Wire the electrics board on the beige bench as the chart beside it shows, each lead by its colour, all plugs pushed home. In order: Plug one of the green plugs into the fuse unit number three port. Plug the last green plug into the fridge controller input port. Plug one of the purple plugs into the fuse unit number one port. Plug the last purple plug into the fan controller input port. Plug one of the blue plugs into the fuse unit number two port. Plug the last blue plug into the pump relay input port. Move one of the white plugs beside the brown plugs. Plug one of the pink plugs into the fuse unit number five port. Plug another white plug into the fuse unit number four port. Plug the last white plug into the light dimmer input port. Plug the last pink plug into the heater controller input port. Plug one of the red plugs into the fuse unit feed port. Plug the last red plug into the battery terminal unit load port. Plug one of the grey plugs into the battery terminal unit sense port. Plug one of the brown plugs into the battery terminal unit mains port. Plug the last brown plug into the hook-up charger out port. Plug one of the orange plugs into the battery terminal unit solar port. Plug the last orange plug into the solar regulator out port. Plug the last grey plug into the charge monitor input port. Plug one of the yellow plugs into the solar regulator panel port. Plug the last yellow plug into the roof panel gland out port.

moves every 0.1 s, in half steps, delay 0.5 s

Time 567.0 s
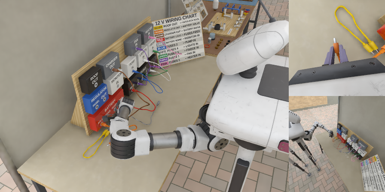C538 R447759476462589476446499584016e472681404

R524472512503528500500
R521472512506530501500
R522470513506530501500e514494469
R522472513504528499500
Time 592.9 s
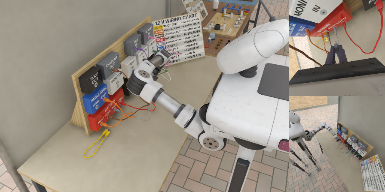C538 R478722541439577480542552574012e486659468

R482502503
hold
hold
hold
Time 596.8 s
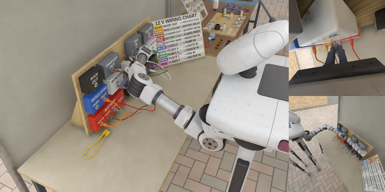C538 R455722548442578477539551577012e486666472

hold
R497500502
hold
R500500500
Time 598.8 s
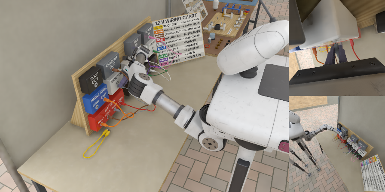C538 R454722549443579476539551576012e486666473

R491500504
R489500506
hold
R488500507
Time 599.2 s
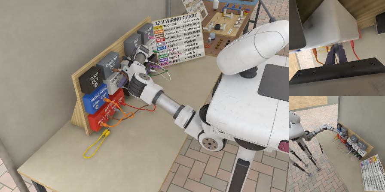C538 R453722549443579476539551576012e487667473

hold
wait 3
R486500508
hold
hold
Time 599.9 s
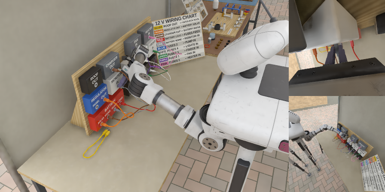C538 R453722549443579476539552576012e487667474

R488500507
R491500504
R497500502
R500500500
R506500498
R508500497
hold
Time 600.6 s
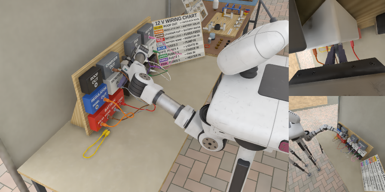C538 R453722549443579476539552576012e487667474

hold
R506500498
R504500499
hold
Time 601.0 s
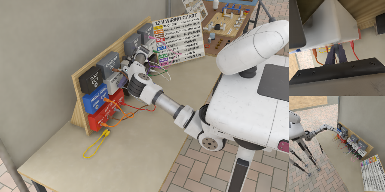C538 R453722549442578478539551577012e486666473

hold
R504500499
hold
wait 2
R500500500500500500500
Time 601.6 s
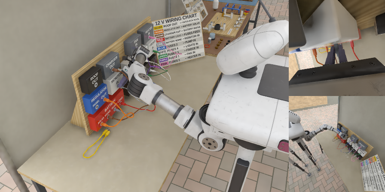C538 R453722549442578477539551577012e486666473

hold
hold
hold
R500500500500500500516
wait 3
R503496500
R517484502
R534470505
R557458502504500499500
R573454498508500497485
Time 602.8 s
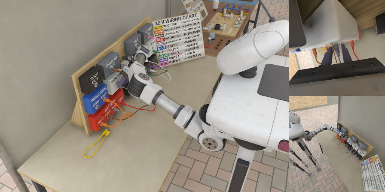C538 R453722549442578477539551577028e486666473

R584456492510502497500
R589460489513502498500
R592462486516502498500
R588460481518498497500
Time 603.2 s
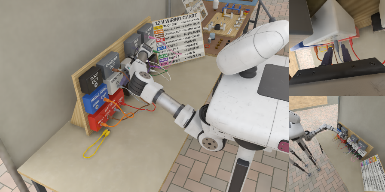C538 R458718550442578478539551577028e487664473

R574458459521490492500e492476456
R558458437524482489500e473498440
R544458425524476489500
R539460426524474489500e478492431
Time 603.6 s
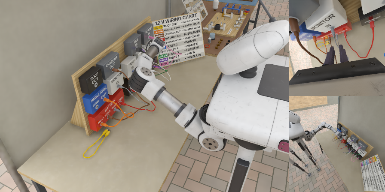C538 R476708548442581486541543581013e489657469

R536462425524474492500
R527468422522472493500
R502480423515468494500
R481492424506464495500
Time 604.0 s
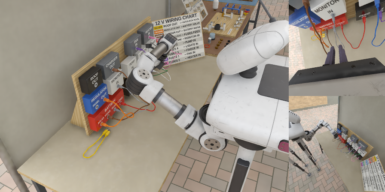C538 R491699538447585496536527590013e487652460

R467498422502464496500
R464498419503464498500
R467498420505464496500
R469498418505462496500
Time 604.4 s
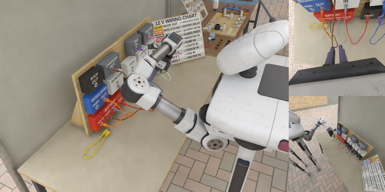C538 R498692521452588501518509598013e483649444

R468500421503462498500
R468500421504464499500
R466500425504466499500
R465502426503464498500e520496433
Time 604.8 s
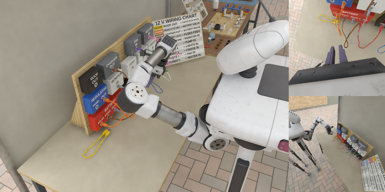C538 R491691505456589492492505600013e481649429

R465510434502464499500
R466516441502464499500
R464520449500464497500
R462520453500464497500
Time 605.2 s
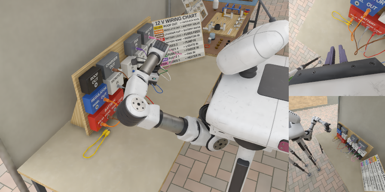C538 R484691488460590484465501594013e482650413

R464520452503464498500
R464520449503464498500
R463522448502464499500
R464524449502464499500
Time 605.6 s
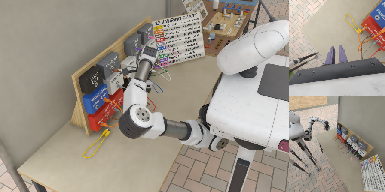C538 R476693474467591476441500581013e485650400

R466524451503464498500
R466522451504466499500
R464522449503466500500
R466520451502466499500
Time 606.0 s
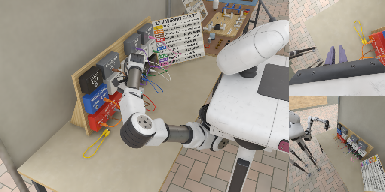C538 R468698463477592470422501562013e487653392

R470516460502472499500
R478512471503480500500
R489506486501488502500
hold
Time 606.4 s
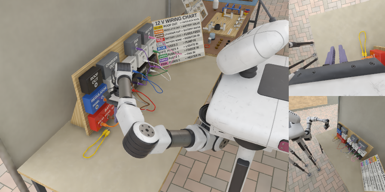C538 R460703452486593467408500539013e489656385

hold
hold
R498500501500500500500
R498504504503494500500
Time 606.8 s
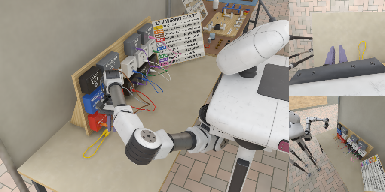C538 R455706445493594467402500521013e491658380

R496508505504488502500
R494512509506482505500
R492516513508474507500
R489520516510466507500
R487522520512460506500
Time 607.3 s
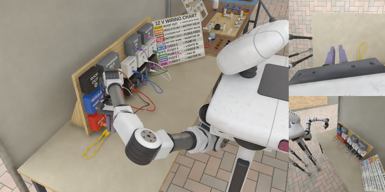C538 R455706445493594466402500520013e491658380

R485526524513456508500
R484528525514450509500
R482530526514444509500
R480534527515438506500
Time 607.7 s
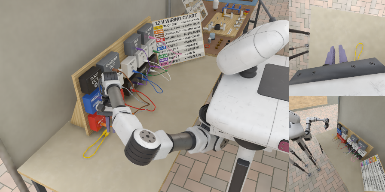C538 R453709447495595470400496506013e490659381

R480536530515434506500
R478538531515430506500e486524505
R477538532515426504500
R478540534514424502500
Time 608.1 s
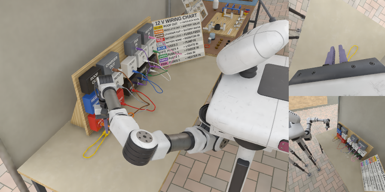C538 R450714451498597478404492473013e488661382

R478540534513422500500
R477542532513422498500
R476542531513422498500
R477540530512422496500
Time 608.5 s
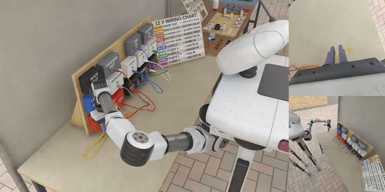C538 R446722458502599488429493430013e485665384

R476538528510424493500
R478538527508426491500
R478536527507430492500
R480534523507434492500
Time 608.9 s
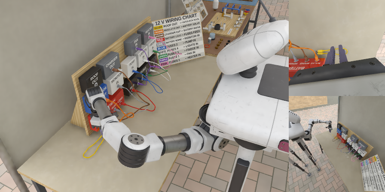C538 R441731465506600501479502402013e482669386

R481532522508438491500
R482528519506442491500e494522505
R485526516506448491500
R486524515504456492500
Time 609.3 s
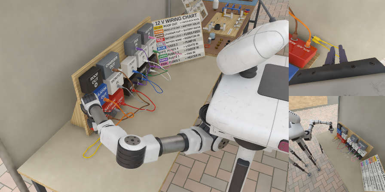C538 R436739471507599512536508407013e480673388

R487520512504462492500
R489516508504470495500
R492512506502478496500
R496508505502484496500
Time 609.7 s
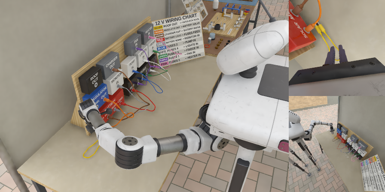C538 R432746476507598519575508434013e478677390

R498504504502490499500
hold
R499500498500500500500
hold
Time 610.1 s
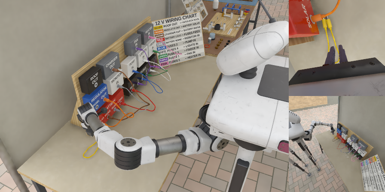C538 R429751479506597524591505459013e477679391

R500500500
R501500502
R501504502
R500510503497502500500
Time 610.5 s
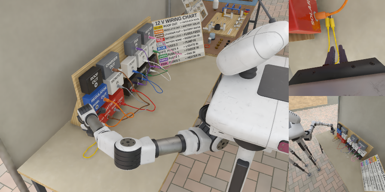C538 R428752479505597525594504466013e477680392

R501512504
R499510506
R498510504497500500500
R498510504497502500500
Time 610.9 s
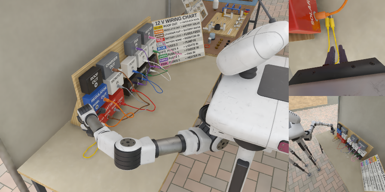C538 R428752479506597526594504466013e477680392

R500510503
R500510503
R498510504497502500500
R499512506
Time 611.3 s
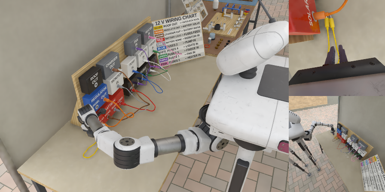C538 R428754480506597524594503465013e476681393

R499512506
R498510504497500500500
R498510504
R499510506
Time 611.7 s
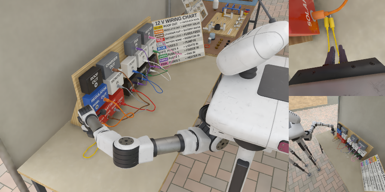C538 R428756481507597523593502464013e475681395

R501510504500502500500
R501510504497502500500
R500510503
R500510503
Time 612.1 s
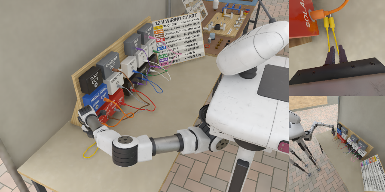C538 R428759482507598521593501464013e474682397

R500512500
R500512500
R500512500
R498512501
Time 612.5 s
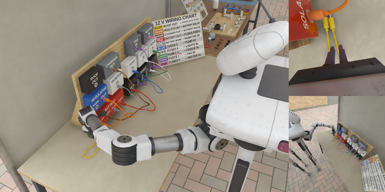C538 R428761483508598519593500463013e474683399

R500512500
R500512500
R500510500
R498508501
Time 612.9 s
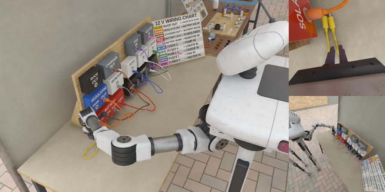C538 R428763483508598519593500463013e473685399

R500506500
R500506500
R500506500
R500504500
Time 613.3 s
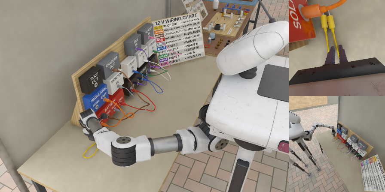C538 R428766483508598519593500463013e473686400

R502502499
R502502499
hold
hold
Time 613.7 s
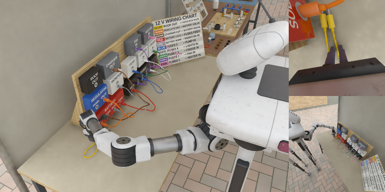C538 R428768483507598519593500463013e473687400

hold
R503500500500502500500
R507500500500504500500
R510500497500506500500
R510500497500506500500
